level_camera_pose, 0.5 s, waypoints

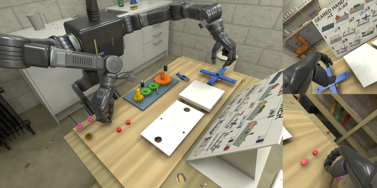R -174 477 431, 0 100 0, -48 0 -88, 9, tips 16 35 124, 24 58 125, 6 59 125, -9 40 58, -21 41 53. L 342 378 651, -8 99 -8, -72 0 69, 35, tips 16 -22 124, 24 -71 126, 6 -72 126, -10 -40 66, -21 -39 59. Base. Camera 519, -5 64 77, 100 8 0
R456619358500600500452500412009t500500500i500500500m500500500r500500500l500500500 L585595413492599492428500569035t500500500i500500500m500500500r500500500l500500500 B500500500

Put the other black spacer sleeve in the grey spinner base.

R474607371500600500452500412000t501512496i499495498m499493497r499503497l500501498 L586595413
